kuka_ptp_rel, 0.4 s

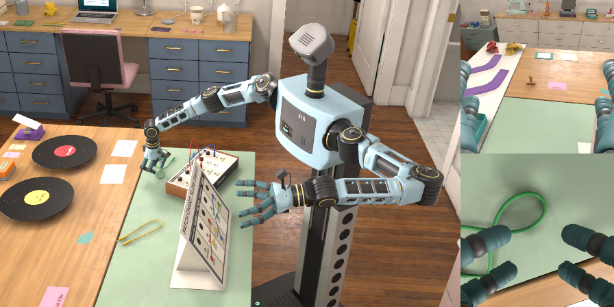R joints 43 57 -63 39 86 -63 -53, 432 -581 30, -1 0 -100, 86 51 0, 37, tips 19 -27 111, 19 26 111, -19 26 111, -19 -25 112. L joints 75 99 -68 120 -61 15 -114, 545 329 521, 88 -45 -15, -45 -89 0, 112, tips 19 66 131, 19 -66 131, -19 -66 131, -19 66 131. Torso joints 823. Base. Camera 1134 1234 1374, -43 -72 -54, -86 50 2

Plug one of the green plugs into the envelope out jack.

R: PTP_REL {A1 0.26, A2 2.33, A3 -1.11, A4 3.50, A5 0.69, A6 -0.41, A7 1.62}
R: GRIP(38.1)
L: PTP_REL {A1 0.01, A2 0.02, A3 0.10, A4 0.01, A5 -0.07, A6 0.08, A7 0.13}
